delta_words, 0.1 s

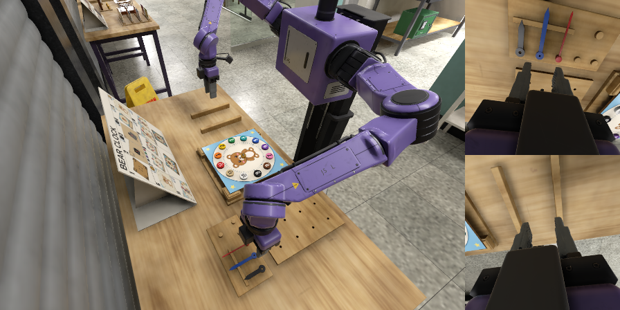R -102 512 858, 0 100 0, -47 0 88, 40. L 54 572 226, 0 100 1, -47 -1 88, 37. Base. Camera 646, -1 73 69, 100 2 0

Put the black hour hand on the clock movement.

R right 0 L right 11 down 17 near 38 tipaway 0 B500500500
